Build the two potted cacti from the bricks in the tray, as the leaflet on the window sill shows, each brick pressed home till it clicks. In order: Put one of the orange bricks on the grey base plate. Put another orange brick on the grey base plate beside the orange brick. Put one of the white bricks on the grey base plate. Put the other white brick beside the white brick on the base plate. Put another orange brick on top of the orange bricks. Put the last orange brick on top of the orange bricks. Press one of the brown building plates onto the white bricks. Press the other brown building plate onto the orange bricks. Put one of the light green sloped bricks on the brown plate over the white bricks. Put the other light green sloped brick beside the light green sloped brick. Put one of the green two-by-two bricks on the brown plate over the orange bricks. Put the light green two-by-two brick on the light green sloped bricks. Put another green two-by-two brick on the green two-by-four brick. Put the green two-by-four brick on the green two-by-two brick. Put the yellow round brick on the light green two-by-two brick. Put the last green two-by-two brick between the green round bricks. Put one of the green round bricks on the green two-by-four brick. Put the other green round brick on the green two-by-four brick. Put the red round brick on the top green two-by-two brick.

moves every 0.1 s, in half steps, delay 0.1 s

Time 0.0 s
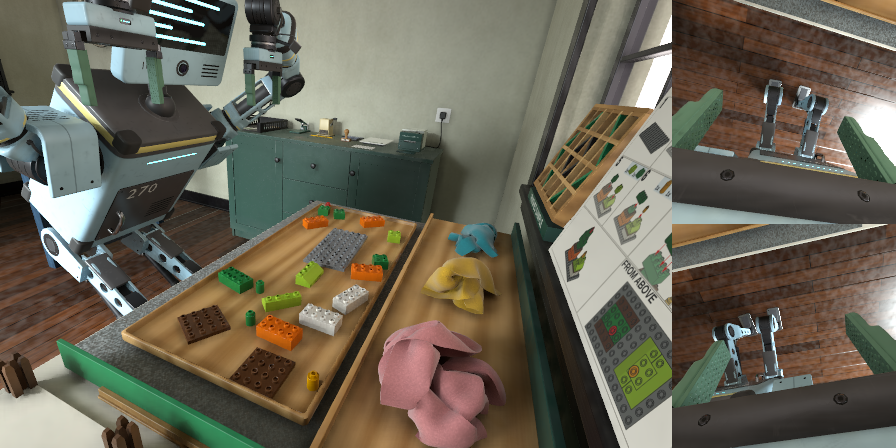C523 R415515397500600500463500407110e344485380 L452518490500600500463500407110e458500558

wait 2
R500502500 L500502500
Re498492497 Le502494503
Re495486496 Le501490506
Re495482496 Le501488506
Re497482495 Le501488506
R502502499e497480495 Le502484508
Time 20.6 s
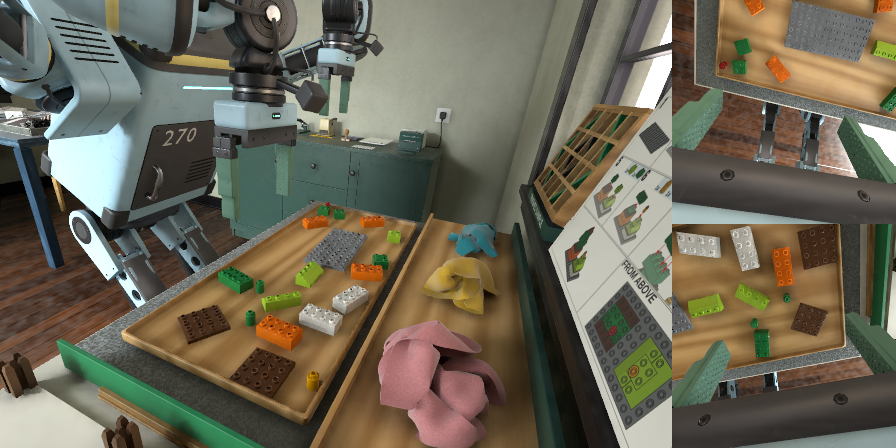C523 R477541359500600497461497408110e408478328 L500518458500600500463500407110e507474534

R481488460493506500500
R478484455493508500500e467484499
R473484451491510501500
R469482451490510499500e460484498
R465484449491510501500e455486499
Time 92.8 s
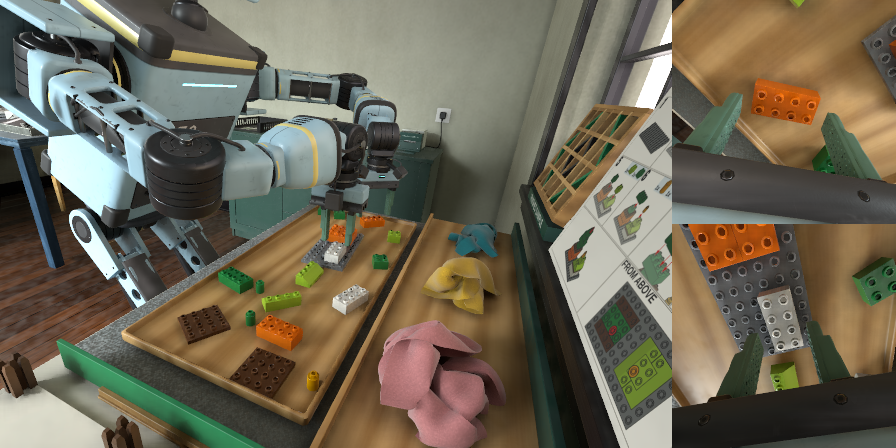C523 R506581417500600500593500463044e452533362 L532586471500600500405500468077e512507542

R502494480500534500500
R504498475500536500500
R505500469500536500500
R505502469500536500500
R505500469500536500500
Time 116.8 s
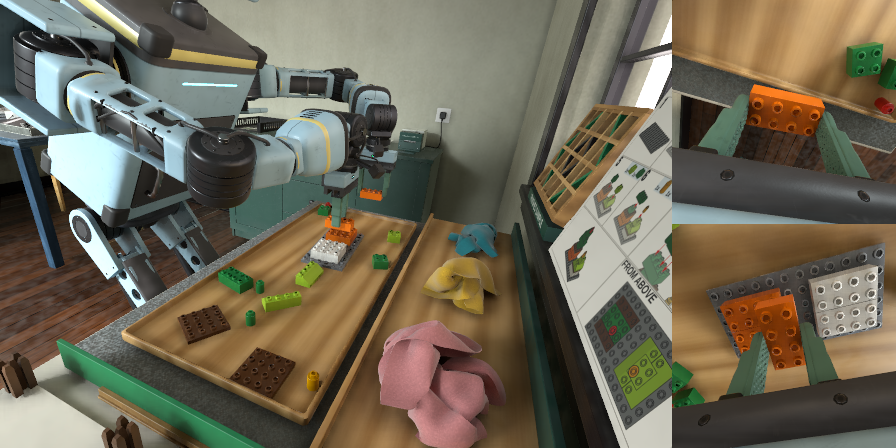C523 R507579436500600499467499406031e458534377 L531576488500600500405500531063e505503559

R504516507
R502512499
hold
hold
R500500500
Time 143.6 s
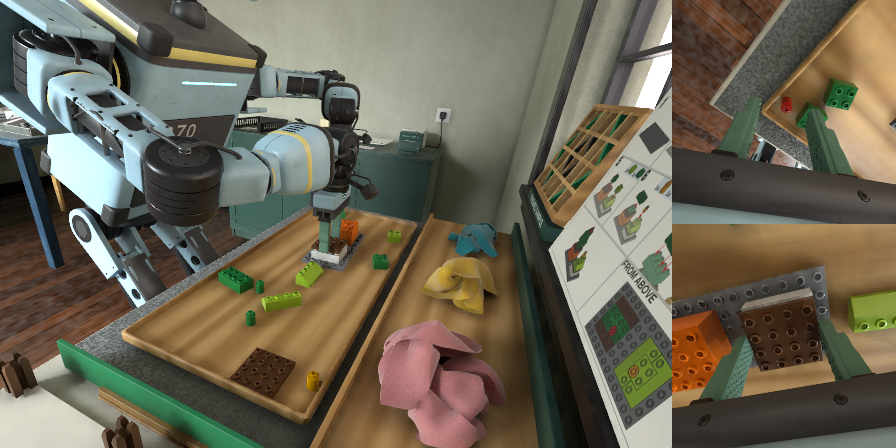C523 R502585420500600500468500405063e450536363 L505574499500600500508500400044e494505574

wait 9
R501502497
R501500497
hold
hold
hold
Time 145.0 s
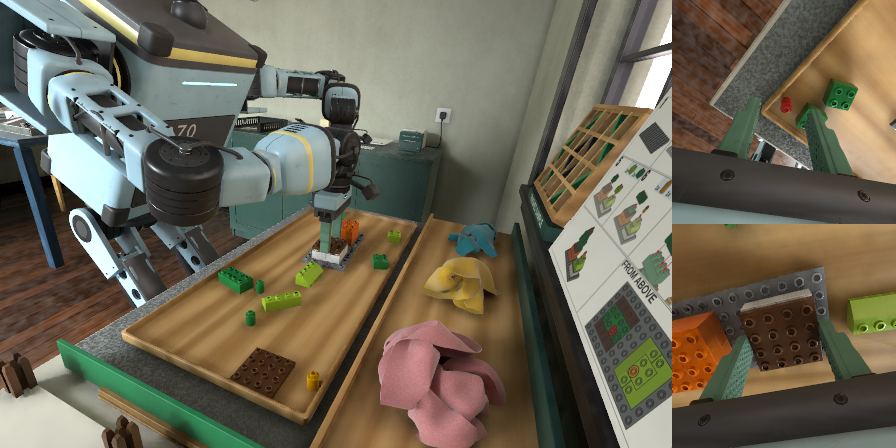C523 R503585419500600500468500405063e451536363 L505574499500600500508500400044e494505574

R500502500
R500508500
R500514500
R500518500
R500522500
R499524498
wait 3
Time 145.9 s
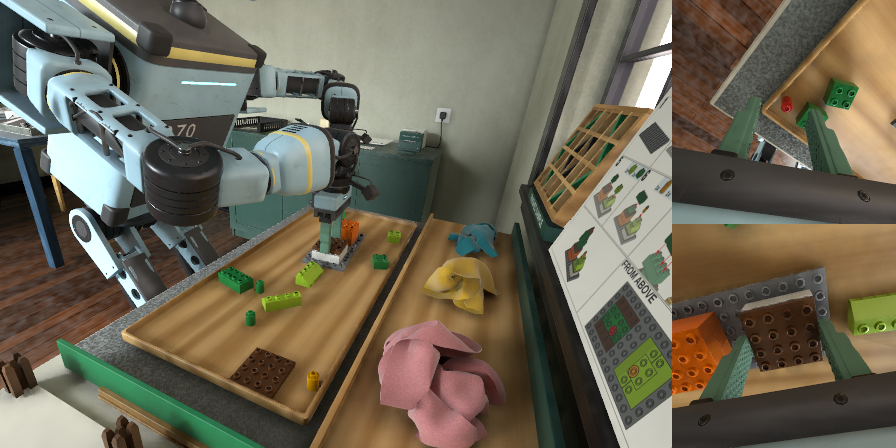C523 R503585419500600500468500405063e450536363 L505574499500600500508500400044e494505574

R500526500
hold
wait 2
R500502500
hold
R498502501
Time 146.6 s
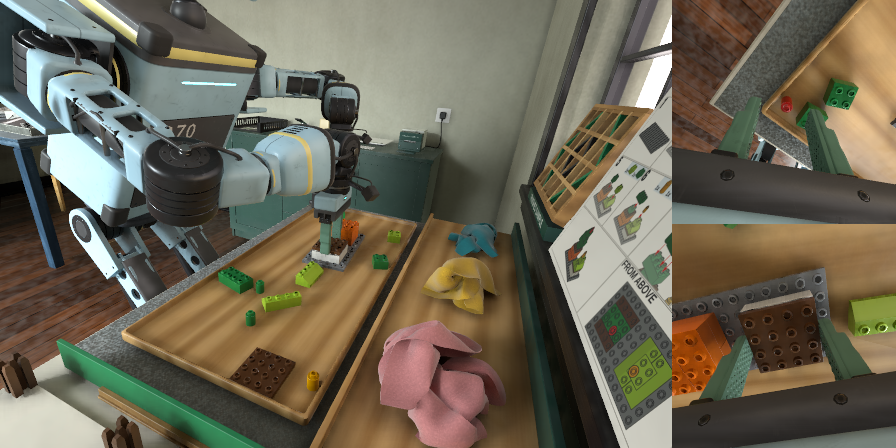C523 R503586419500600500468500405063e451536363 L505574499500600500508500400044e494505574

R498502501500500500514
R498502501501500502509
hold
hold
R500498500
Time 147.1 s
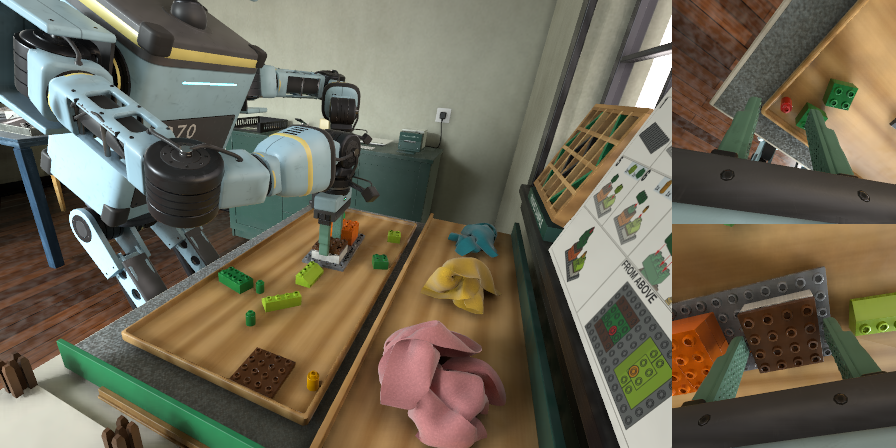C523 R503586420499600500468500405072e450537363 L505574499500600500508500400044e494505574

R502490499
R502480499
R499480498
R497484499
R498492501
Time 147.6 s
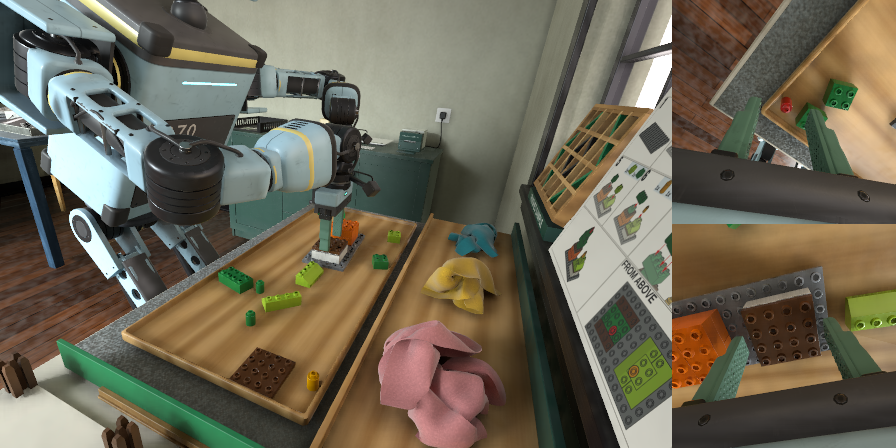C523 R503583419499600500468500405072e451535363 L505574499500600500508500400044e494505574

hold
R500500500500500500460
R500500500500500500460
R500500500500500500460
R500500500500500500460
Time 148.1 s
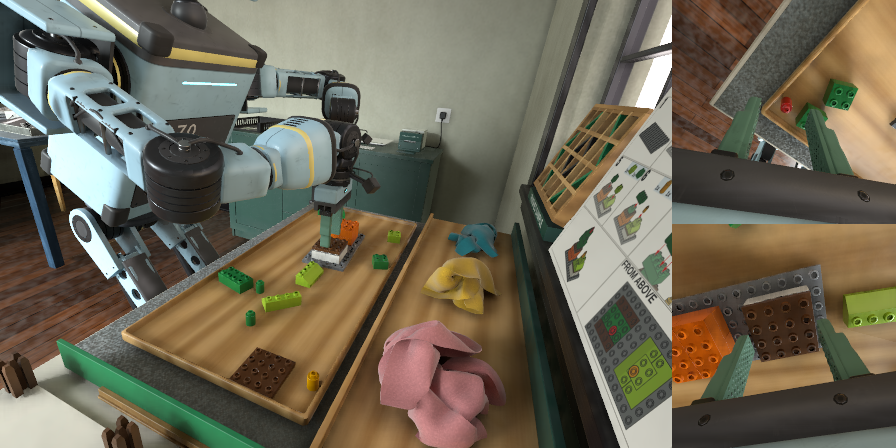C523 R502582419500600500468500405054e451535362 L505574499500600500508500400044e494505574

R500500500500500500469
hold
hold
hold
hold
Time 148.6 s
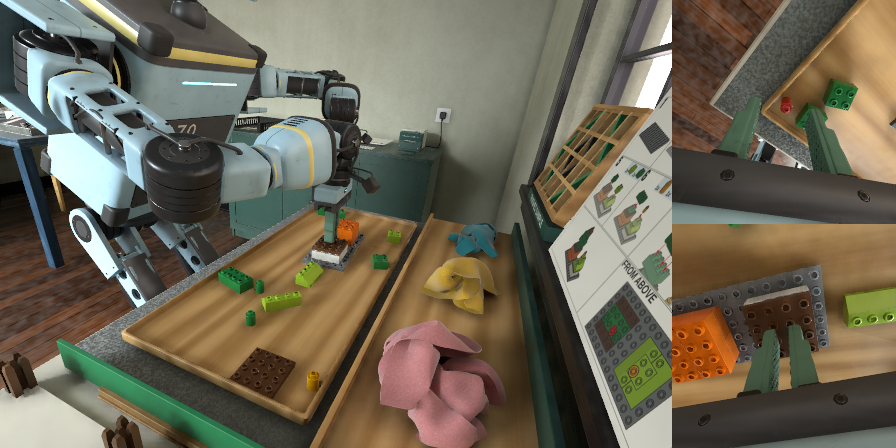C523 R502582419500600500468500405007e451535362 L505574499500600500508500400044e494505574

hold
R500506500
R499510503
R499508503
R501504502
hold
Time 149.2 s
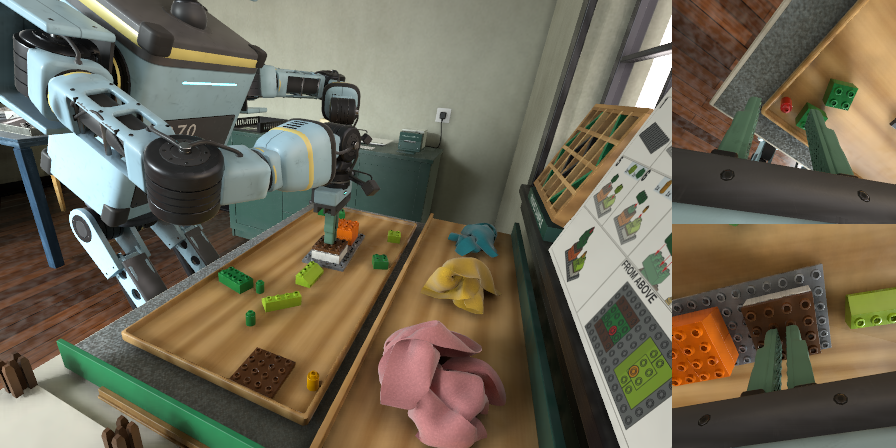C523 R502583420500600500468500405007e451536363 L505574499500600500508500400044e494505574

R500502500
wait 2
R500506500
R500510500
R500516500
R500522500
R500528500
R500534500
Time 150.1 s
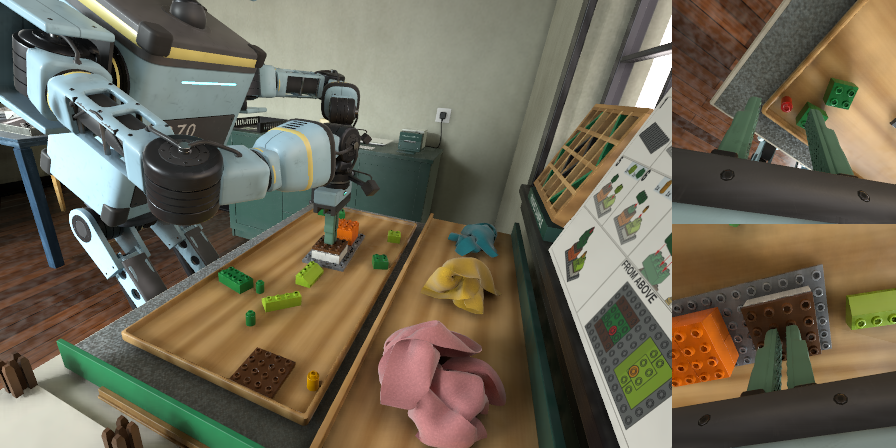C523 R502583420500600500468500405007e451536363 L505574499500600500508500400044e494505574

R500536500
hold
R500538500
hold
hold
hold
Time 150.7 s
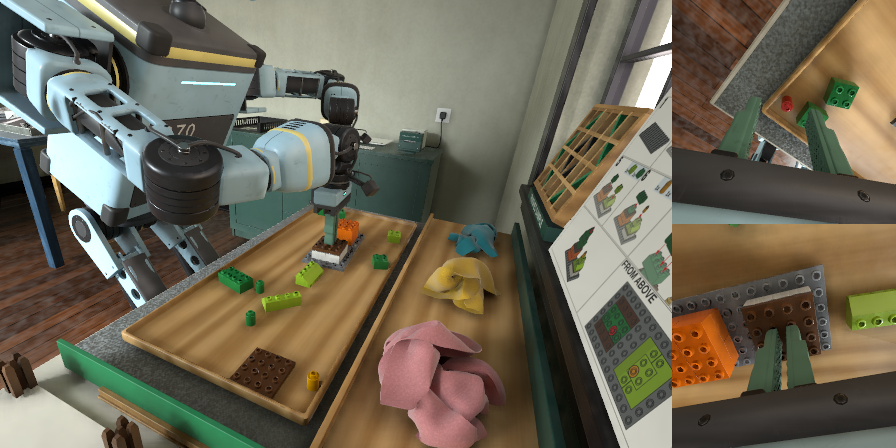C523 R502584420500600500468500405007e451536363 L505574499500600500508500400044e494505574

R500534500
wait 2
R502504499
R499504498
R500496500
R497488499
